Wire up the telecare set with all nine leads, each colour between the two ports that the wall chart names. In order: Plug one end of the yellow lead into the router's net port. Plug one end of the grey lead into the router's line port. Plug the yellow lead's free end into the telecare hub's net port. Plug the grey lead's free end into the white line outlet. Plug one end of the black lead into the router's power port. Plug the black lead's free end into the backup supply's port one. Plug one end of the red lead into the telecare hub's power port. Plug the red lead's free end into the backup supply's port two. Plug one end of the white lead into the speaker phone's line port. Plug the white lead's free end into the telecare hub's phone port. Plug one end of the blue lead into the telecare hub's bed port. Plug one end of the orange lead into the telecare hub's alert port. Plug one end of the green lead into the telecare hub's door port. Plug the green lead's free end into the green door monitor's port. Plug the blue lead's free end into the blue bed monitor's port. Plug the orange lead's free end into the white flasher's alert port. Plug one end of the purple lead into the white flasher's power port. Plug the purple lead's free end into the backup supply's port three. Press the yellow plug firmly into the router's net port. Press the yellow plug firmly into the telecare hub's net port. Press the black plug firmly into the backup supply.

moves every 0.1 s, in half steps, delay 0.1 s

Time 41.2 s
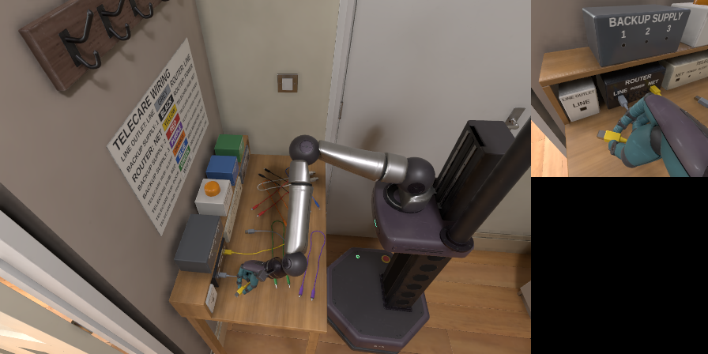C547 R461748351456581460432500574003t515534624i516558625m506545563r490541557l478542551e517661426

R533378543499524499500e535418530
R536384557500532500500e537424530
R537394571499540501500
R537410588497548500500
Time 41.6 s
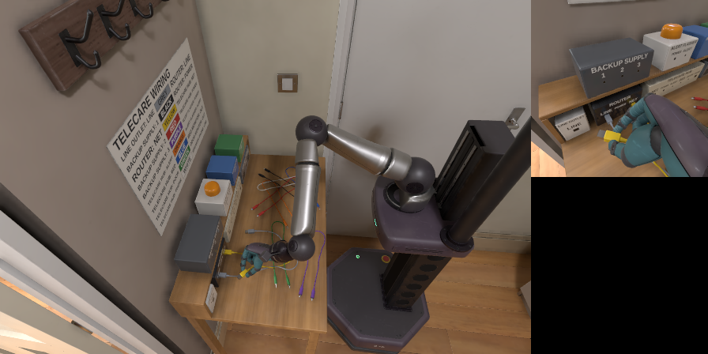C547 R466727358452581465442501581003t515534624i516558625m506545563r490543556l478542551e523647431

R534430603497556500500
R528458615497560500500
R521486623497564500500e516492532
R508518621497562500500t503516494e505514532
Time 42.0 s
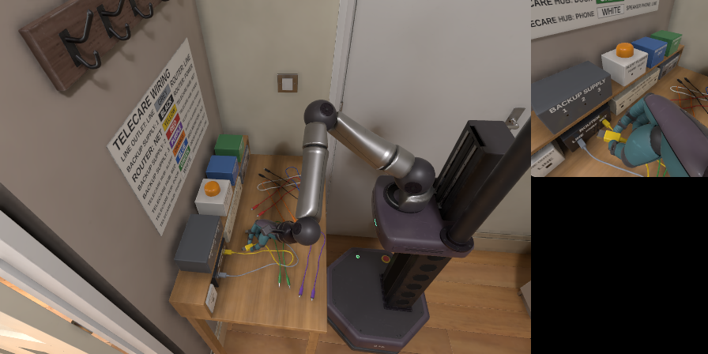C547 R472715374444580479468502595003t515534624i516558625m506545563r490543556l478542551e529638436

R494546616499558499500e493534527
R479570605500550500500e483550520
R471586591500542500500
R462598577499532501500
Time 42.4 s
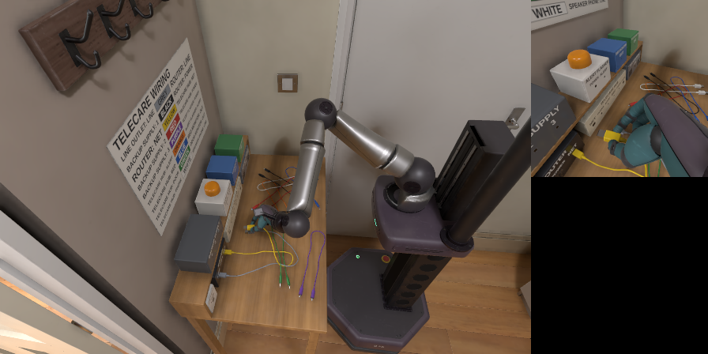C547 R471720394440580498501503600003t516534624i516558625m506545563r490543556l478542551e530642441

R454606562500520500500
R449610548
R444612535501504501500
R450602524e476574491
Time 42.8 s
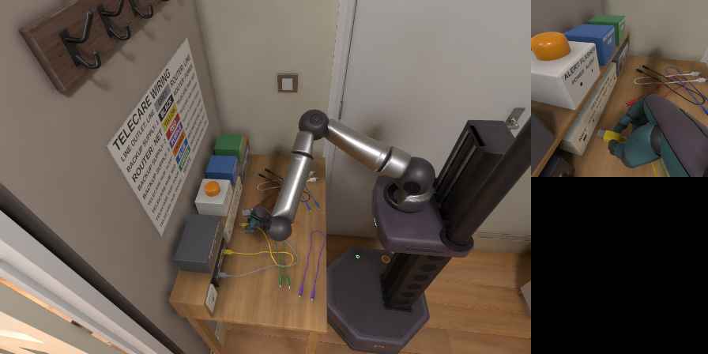C547 R464738406441580507516503599003t516534624i516558625m506545563r490543556l478542551e525653442

R458582515e480566489
R473554508
R486526503
hold
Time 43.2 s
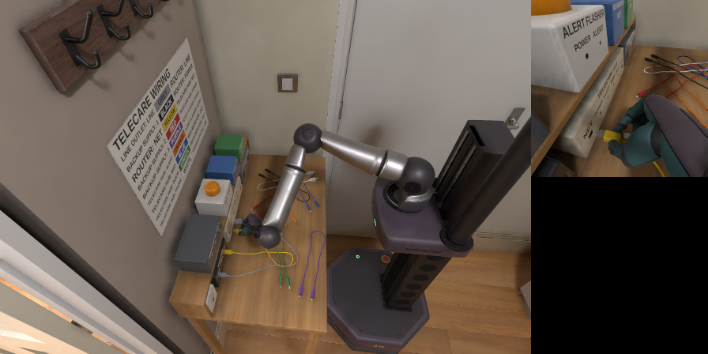C547 R456753409440580508516503599003t516534624i516558625m506545563r490543556l478542551e521665440

hold
hold
R499500501
R493500502
R490500502503500500500
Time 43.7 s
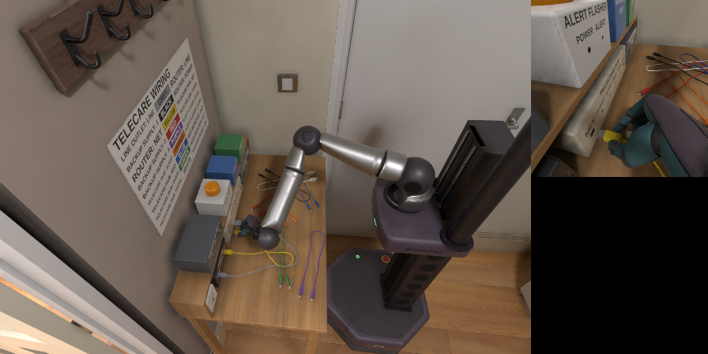C547 R455754409440580507516503599003t516534624i516558625m506545563r490543556l478542551e521666440

R489498503
R492498503
R492498503
hold
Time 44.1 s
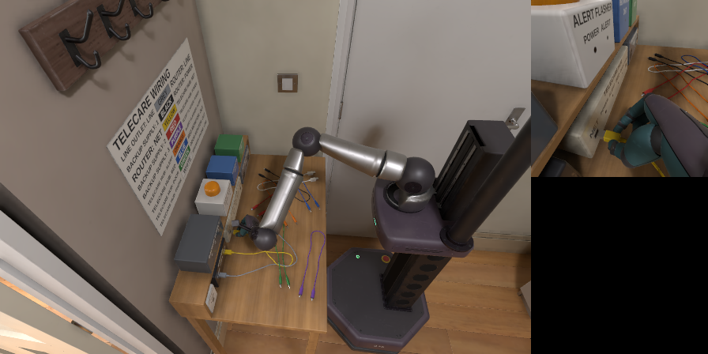C547 R453754410440580509516502599003t516534624i516558625m506545563r490543556l478542551e520666439

R496500501
hold
hold
R499498501
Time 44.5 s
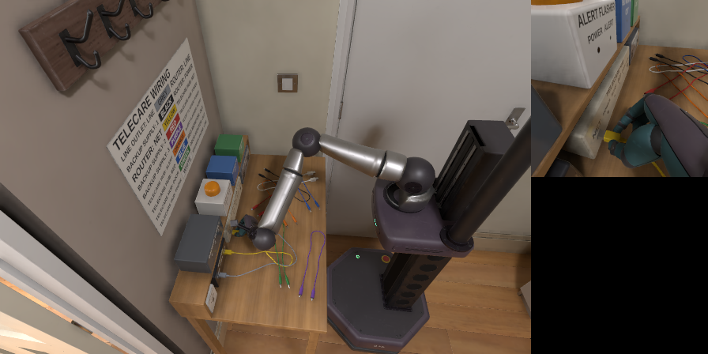C547 R452754410440580509516502599003t515534624i516558625m506545563r490543556l478542551e520666438

hold
hold
hold
R496498501t505524490i504476489m500499501
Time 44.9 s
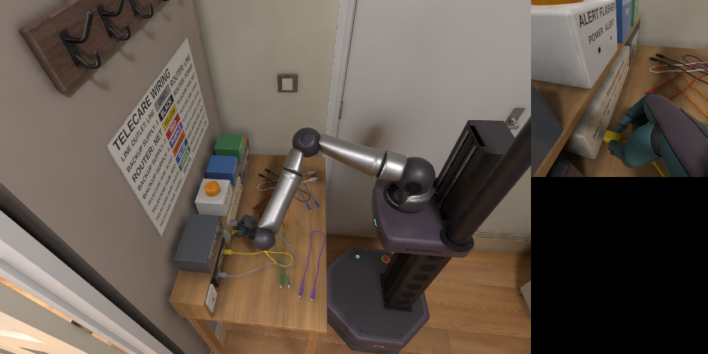C547 R452754410440580509516502599003t515534624i516558625m506545563r490543556l478542551e520666438

R493498502t506532486i506469484
R489498500t506532485i506469483
R486498500t506533485
R486496500i507469483m500501499
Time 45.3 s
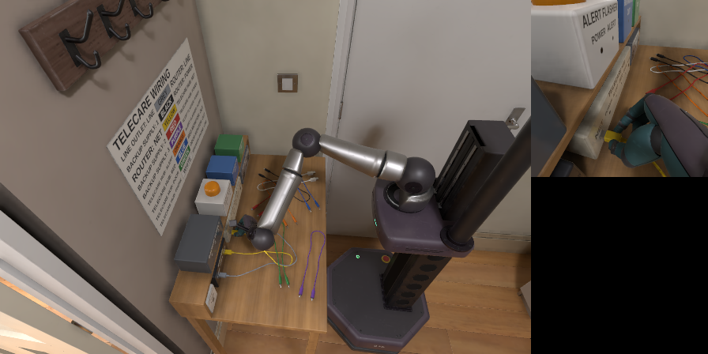C547 R451754410440580509516502599001t515535624i516558625m507544563r490543556l478542551e520666438

R484496502
R483498500499500501500
R482498502
hold
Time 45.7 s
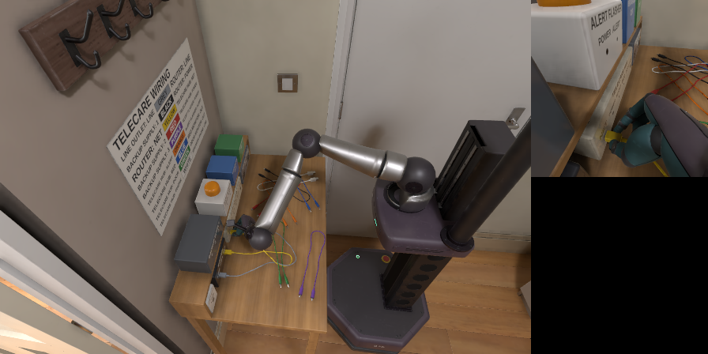C547 R449754410440580509517502599002t514535624i516558625m507545562r490543556l478542551e520667437

hold
hold
R496500501
R500500500t506525490i505475489
Rt502509497i501491497
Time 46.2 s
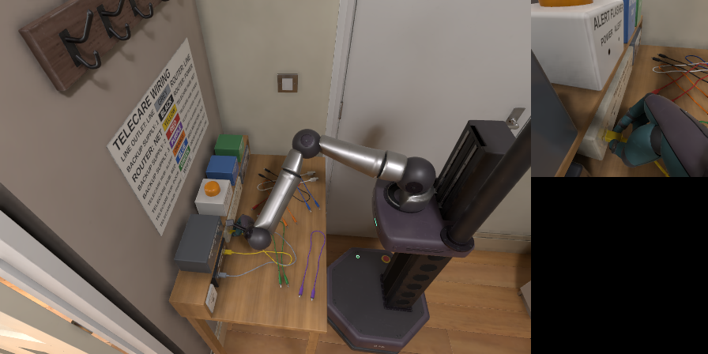C547 R449754410440580508517502599001t514535624i516558625m507545562r490543556l478542551e520667437

Rt500499500i500501500
Rt500497500i500503500
Rt500495500i500504500
Rt501491500i500507499m500499505r500498504l501498502
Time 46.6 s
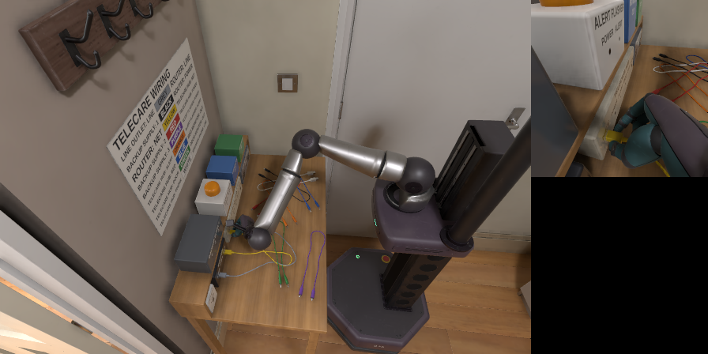C547 R448754409440580508516502599006t514533624i516562625m507545562r490543556l478542551e520667437

Ri499507500m500498507r500499504l500499503
Rt500496500i499504500m500499504r500498507l501498506
R504496501m500498504l500499504
R513486501i500499500m500499504r500500504
